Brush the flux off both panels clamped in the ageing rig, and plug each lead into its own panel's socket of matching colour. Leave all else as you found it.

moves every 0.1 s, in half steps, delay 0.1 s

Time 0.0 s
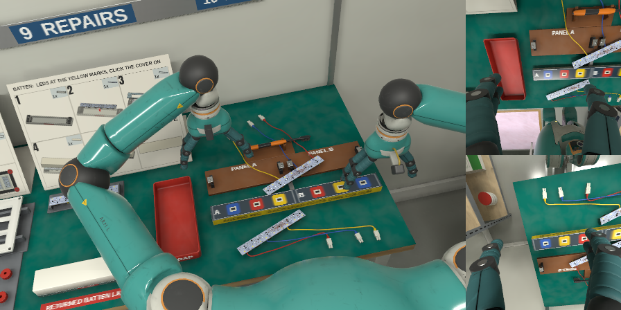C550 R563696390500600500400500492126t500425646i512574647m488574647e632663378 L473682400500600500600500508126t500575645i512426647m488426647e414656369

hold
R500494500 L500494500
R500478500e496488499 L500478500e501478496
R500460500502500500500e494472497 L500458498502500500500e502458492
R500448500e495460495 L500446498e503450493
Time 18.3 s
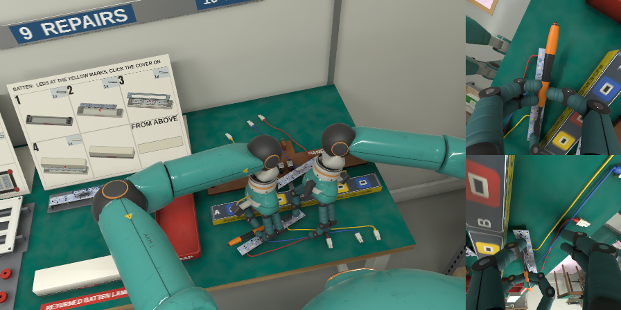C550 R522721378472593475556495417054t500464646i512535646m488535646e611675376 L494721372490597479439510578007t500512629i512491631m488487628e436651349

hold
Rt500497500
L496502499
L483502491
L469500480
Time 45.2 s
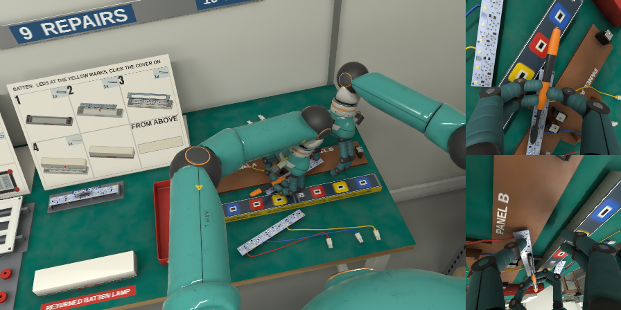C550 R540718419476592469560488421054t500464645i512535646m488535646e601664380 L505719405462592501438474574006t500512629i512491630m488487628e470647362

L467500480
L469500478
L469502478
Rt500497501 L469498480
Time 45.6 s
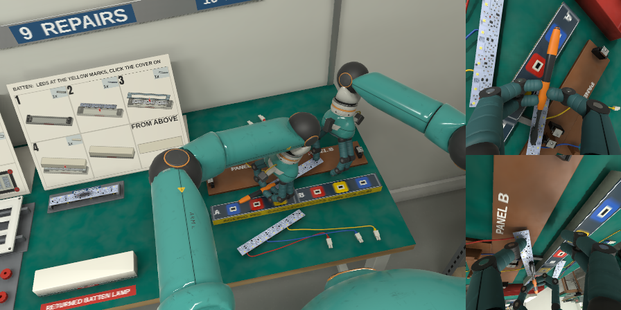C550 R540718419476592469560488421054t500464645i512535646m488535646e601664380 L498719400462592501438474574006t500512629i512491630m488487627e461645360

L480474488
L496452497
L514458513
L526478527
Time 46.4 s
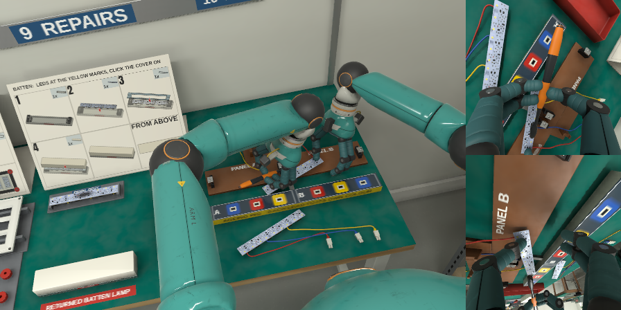C550 R540718419476592469560488421054t500464646i512535646m488535646e601664380 L501707403461592500438474574006t500512629i512491630m488487628e463640361

hold
Rt500496501
L498500500
R506508501498502498500 L486488498505506497500
R510508502498504498500 L470478497509512495500
R517508505498508498500 L451474501514516492500
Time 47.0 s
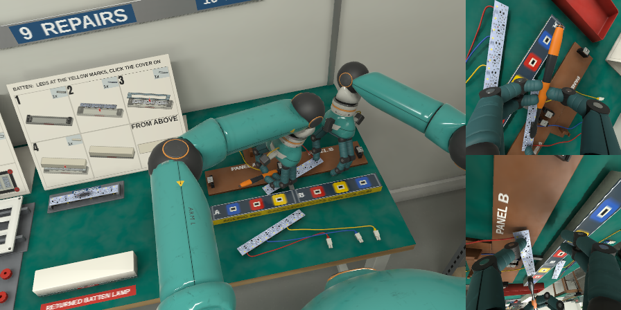C550 R540718420476592469560488421054t500464646i512535646m488535646e601664380 L500706402462593502439473575006t500512629i512491630m488487628e461639360

R521508508498510498500t500497500 L436476505516520491500
R525508510498510498500 L429484510516522491500
R525504510498510500500 L427492513516522491500
R526502513498512500500t500500499 L424494515518522491500
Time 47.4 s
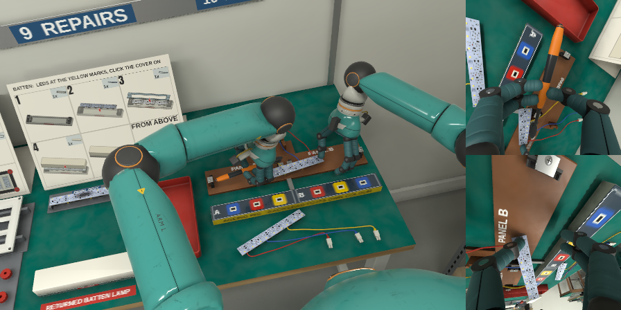C550 R544719421475592470554488417057t500461646i512535646m488535646e605665380 L487701404470594518448468579006t500512629i512491630m488487628e443634353

R526502513498512500500t500501500e516492499 L424492515518522491500e421488439
R523500510500510500500t500502500 L424492515516522491500
R519498509500510500500t500502500 L428492514516522491500
R511492504500510500500t500502500 L443496510514516492500i500514491
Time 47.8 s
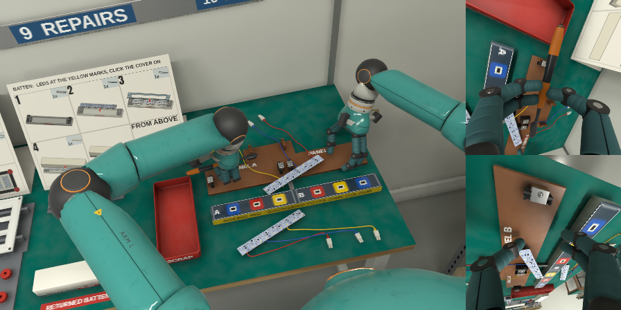C550 R550719424473592472547487413056t500462646i512535646m488535646e609664380 L471699408481592535460460582006t500512629i512491630m488487629e425632340

R502482500500510498500 L460496509509510495500
R494478499503516494500 L481498505504506499500
R484478497504522491500
R476484498507526485500
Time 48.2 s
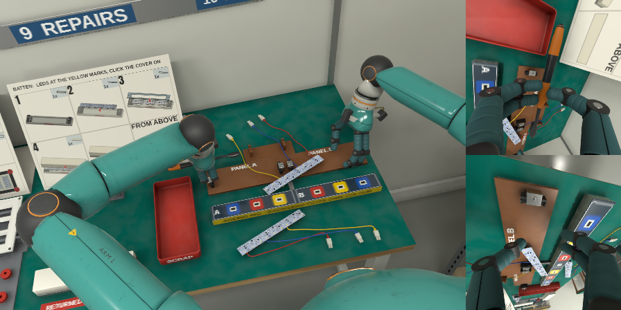C550 R550716424472593476538487408055t500463646i512535646m488535646e612663379 L462698409488590543466456583006t500512629i512491630m488487629e418633332

R470490499509528481500
R468492496509528481500
R468490496507528481500
R468492496507528481500
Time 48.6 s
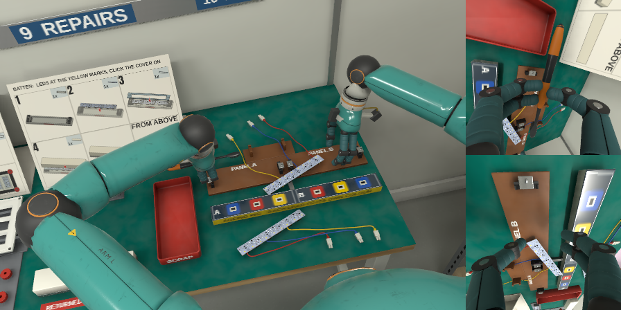C550 R545713424480597487517490402055t500463646i512535646m488535646e610660380 L462698409488590543466456583006t500512629i512491630m488487629e418633332

R466492496509528481500
R468492496509526481500
R470490497507526481500
R476494498507522485500 Li500514492m500507496
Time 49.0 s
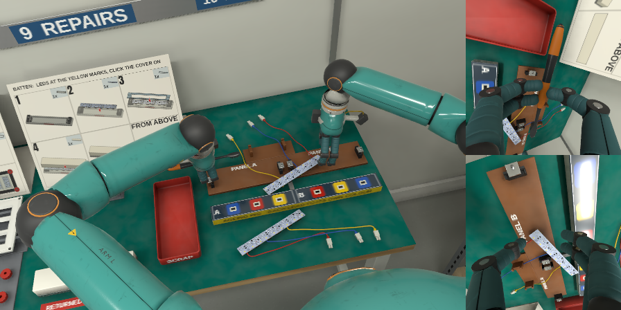C550 R538711424492600496495496400055t500463646i512535646m488535646e602657382 L462698409488590543466456583006t500512629i512491630m488487629e418633332

R484498497506514491500
R492500499503506496500
R496500499500502498500
R500500500
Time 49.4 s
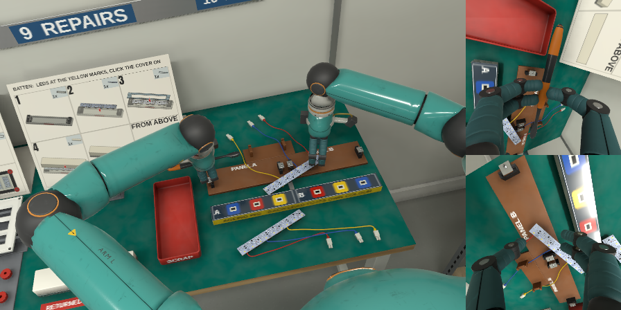C550 R534710423500600500483500402055t500463646i512535646m488535646e596656382 L462698409488590543466456583006t500512629i512491630m488487628e418633332

hold
hold
Rt500494502i500506502m500506502
Rt500486503i500518503m500518503
Rt500470501i500526502m500526502
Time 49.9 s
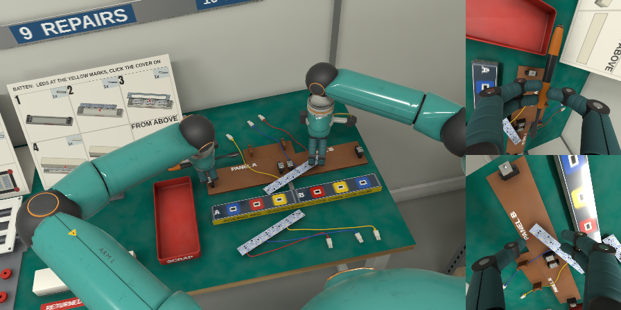C550 R534710423501600500482500402057t500463646i512536647m488536647e596656382 L462698409488590543466456583006t500512629i512491630m488487628e418633332

Rt500467498i500532499m500532499
Rt500476497
Ri500514498m500514498
Rt500495499
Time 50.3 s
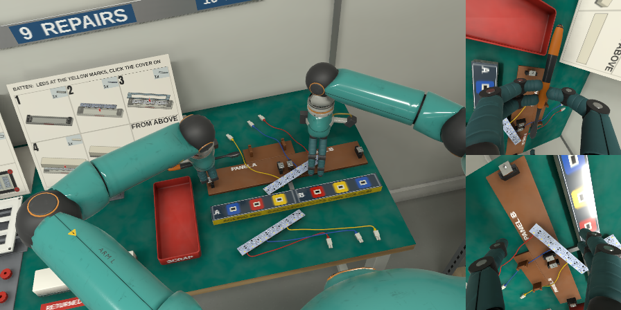C550 R534710423501600500482500402123t500429647i512569648m488569648e596656382 L462698409488590543466456583006t500512629i512491630m488487628e418633332

Ri500502499m500502499
hold
R501502504500506500500t500507500i500493500m500493500
R501508514500520500500t500513500i500488500m500488500
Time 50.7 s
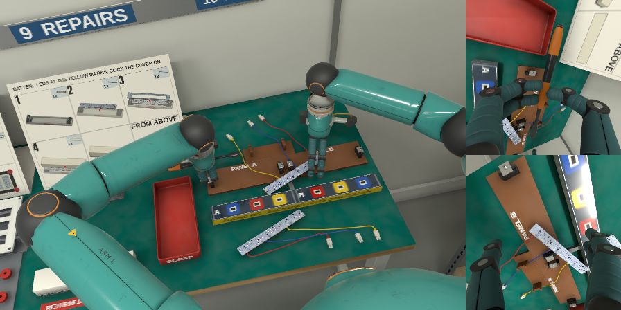C550 R534710423501600500482500402126t500424646i512574647m488574647e596656382 L462698409488590543466456583006t500512629i512491630m488487628e418633332

R503512519500540500500i500489500m500489500
R502508513500562500500t500509499i500490499m500490499
R499502504500578500500t500507499i500490499m500490499e498500500
R498500500500584500500t500506500i500489500m500489500 L500500500
